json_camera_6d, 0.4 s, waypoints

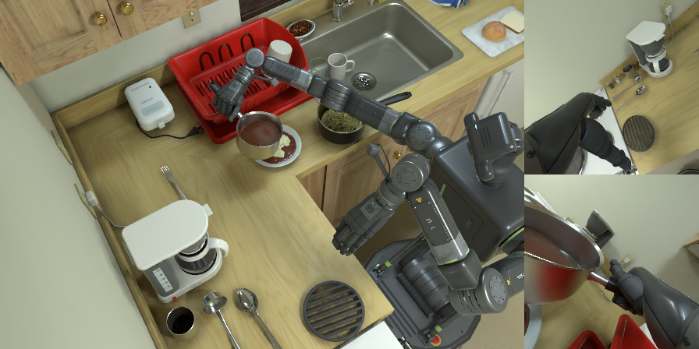R -122 -188 1712, -31 78 54, -47 36 -80, 0, tips 54 100 78, 22 32 66, 5 35 68, -11 35 64, -28 39 63. L 228 135 1208, 6 53 85, 86 -46 22, 96, tips 15 12 123, 21 -106 124, 4 -106 125, -13 -107 122, -28 -104 102. Camera 1485, -6 -52 -85
{"right": {"position": [-0.122, -0.188, 1.712], "rotation": [0.824, 0.504, -0.259, -0.473, 0.361, -0.804], "gripper": 0.000, "thumb": [0.054, 0.100, 0.078], "index": [0.022, 0.032, 0.066], "middle": [0.005, 0.035, 0.068], "ring": [-0.011, 0.035, 0.064], "little": [-0.028, 0.039, 0.063]}, "left": {"position": [0.228, 0.135, 1.208], "rotation": [-0.504, -0.717, 0.482, 0.862, -0.456, 0.222], "gripper": 0.096, "thumb": [0.015, 0.012, 0.123], "index": [0.021, -0.106, 0.124], "middle": [0.004, -0.106, 0.125], "ring": [-0.013, -0.107, 0.122], "little": [-0.028, -0.104, 0.102]}}

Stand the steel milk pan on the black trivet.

{"right": {"position": [-0.116, -0.171, 1.699], "rotation": [0.845, 0.456, -0.279, -0.467, 0.376, -0.800], "gripper": 0.000, "thumb": [0.054, 0.100, 0.078], "index": [0.022, 0.034, 0.064], "middle": [0.005, 0.037, 0.063], "ring": [-0.011, 0.036, 0.061], "little": [-0.028, 0.039, 0.061]}, "left": {"position": [0.228, 0.135, 1.208], "rotation": [-0.504, -0.717, 0.481, 0.862, -0.456, 0.222], "gripper": 0.096, "thumb": [0.015, 0.012, 0.123], "index": [0.021, -0.106, 0.124], "middle": [0.004, -0.106, 0.125], "ring": [-0.013, -0.107, 0.122], "little": [-0.028, -0.104, 0.102]}}
